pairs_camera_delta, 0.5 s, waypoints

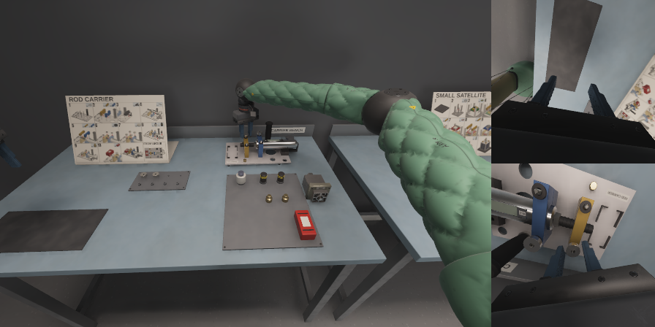R 1 -140 912, -1 79 62, -85 32 -41, 33. L -635 21 496, 0 79 62, -6 -62 78, 62. Base. Head 0 38. Camera 541, 0 -79 -62

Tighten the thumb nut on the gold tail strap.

R: position x=+0 y=-1 z=+0 rotation rx=-0.1 ry=-2.5 rz=-2.1 grip=-33 | L: position x=+0 y=+0 z=+0 | base forward=+0 left=+0 turn_left=+0.0
